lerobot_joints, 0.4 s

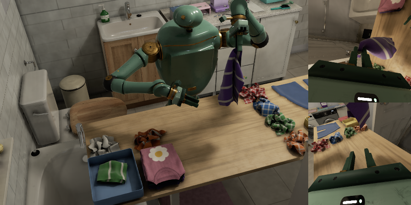R joints 76 64 -67 126 93 -32 -3, 510 -107 200, 44 82 -37, 89 -43 10, 30. L joints 120 13 -44 81 116 -138 14, 577 68 514, 68 -26 -69, -71 0 -70, 13. Torso joints 238. Base. Camera 1736 -584 1243, -77 16 -62, 26 96 -7
{"right_j1.pos": 76.1, "right_j2.pos": 63.6, "right_j3.pos": -67.1, "right_j4.pos": 125.9, "right_j5.pos": 93.0, "right_j6.pos": -32.4, "right_j7.pos": -2.9, "right_grip.pos": 27, "left_j1.pos": 120.2, "left_j2.pos": 13.3, "left_j3.pos": -44.0, "left_j4.pos": 80.7, "left_j5.pos": 116.4, "left_j6.pos": -138.3, "left_j7.pos": 13.6, "left_grip.pos": 12, "t1.pos": 238.0, "forward.pos": 0.0, "left.pos": 0.0, "turn_left.pos": 0.0}

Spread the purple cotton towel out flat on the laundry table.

{"right_j1.pos": 75.4, "right_j2.pos": 63.7, "right_j3.pos": -66.7, "right_j4.pos": 126.2, "right_j5.pos": 91.0, "right_j6.pos": -30.8, "right_j7.pos": -1.5, "right_grip.pos": 30, "left_j1.pos": 121.5, "left_j2.pos": 13.4, "left_j3.pos": -45.8, "left_j4.pos": 81.0, "left_j5.pos": 117.1, "left_j6.pos": -138.7, "left_j7.pos": 16.5, "left_grip.pos": 9, "t1.pos": 238.0, "forward.pos": 0.1, "left.pos": 0.0, "turn_left.pos": 0.0}
